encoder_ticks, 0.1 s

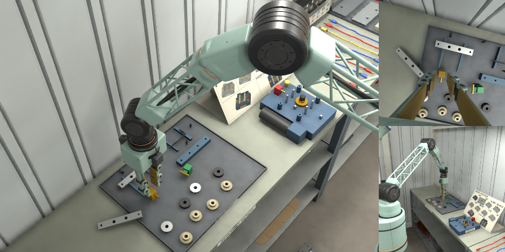R joints -31 54 86 0 41 24, 796 454 862, 0 0 -100, 12 -99 0, 36. Torso joints 147. Base. Camera 122 929 2099, 46 -46 -76, -73 -69 -3
1699,2657,3021,2047,2514,2322,36,147,0,0,2048

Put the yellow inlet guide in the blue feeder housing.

1699,2671,3022,2048,2499,2321,36,146,0,0,2048
